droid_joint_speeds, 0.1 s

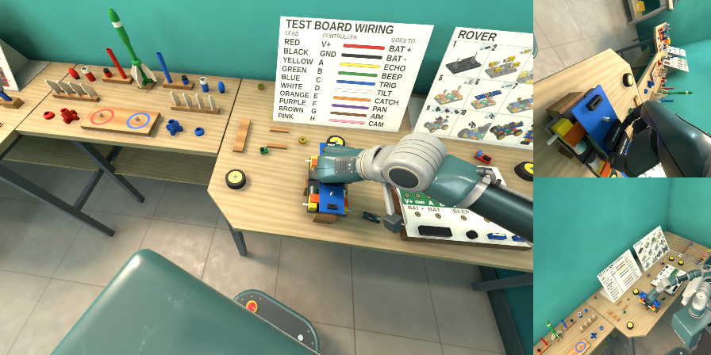R joints 75 42 -90 119 71 -46 -46, 459 40 865, 53 11 -84, -39 91 -13, 27, tips 15 19 124, 14 77 125, 7 45 63, -10 43 56, -22 42 51. Torso joints 641. Base. Head 28 58. Camera 113 30 1347, 46 25 -85, 48 -88 0

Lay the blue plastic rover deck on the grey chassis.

[0.00, 0.00, 0.00, 0.00, 0.00, 0.00, 0.00, 0.87, -0.002, -0.110, 0.030, -0.013, 0.111, 0.030, 0.000, 0.000, 0.000, 0.000, 0.000, 0.000, 0.000, 0.000, 0.000, 0.000, 0.000, 0.000, 0.00, 0.00, 0.00]
